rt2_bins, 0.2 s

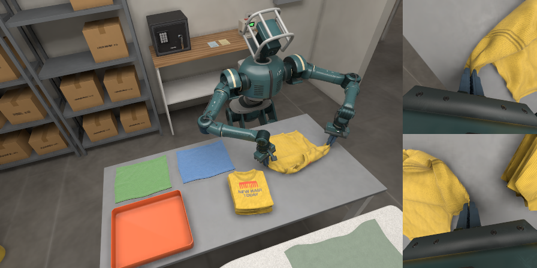R 473 -170 826, 1 18 -98, 33 -93 -17, 3. L 467 226 829, 2 -17 -99, -63 -76 12, 3. Base. Camera 1179 -643 1818, -72 14 -68, 27 96 -9

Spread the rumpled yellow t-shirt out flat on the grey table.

0 122 128 128 128 129 128 255 122 128 128 127 129 128 255 128 128 128
